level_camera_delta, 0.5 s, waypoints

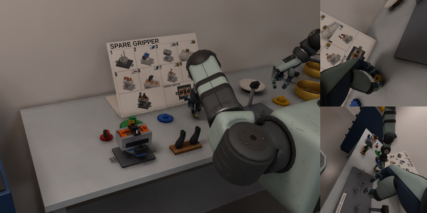R 465 502 1050, 1 100 0, -100 1 -4, 10, tips 12 23 104, 12 56 105, 5 37 62, -8 34 55. L 186 683 1120, 0 100 1, 11 1 -99, 18, tips 13 -23 105, 20 -54 105, 6 -54 105, -8 -34 55. Base. Camera 1520, 3 51 86, 100 -6 0

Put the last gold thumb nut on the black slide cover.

R500500499t500500500i500500500m500500500r500500500 L501500500500500500483t501488496i499506498m499505498r500500498 B500500500
